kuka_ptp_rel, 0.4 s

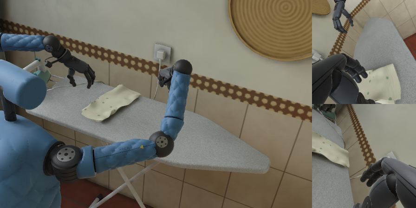R joints 115 56 -60 72 100 -83 -34, 657 -381 1071, 26 0 -96, 62 77 17, 49, tips 17 14 124, 27 80 125, 6 80 125, -16 80 121. L joints 140 25 -99 96 114 -53 1, 551 -15 1030, 13 -2 -99, -36 93 -7, 48, tips 17 -14 123, 26 -79 124, 6 -79 124, -15 -79 121. Torso joints 174. Camera -645 -861 1930, 77 31 -56, 42 -91 7

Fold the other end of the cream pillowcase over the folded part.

R: PTP_REL {A1 -0.12, A2 -0.02, A3 -0.02, A4 -0.06, A5 0.01, A6 0.08, A7 -0.08}
R: GRIP(49.8)
L: PTP_REL {A1 4.03, A2 5.41, A3 0.50, A4 2.29, A5 0.56, A6 -3.49, A7 5.28}
L: GRIP(49.5)
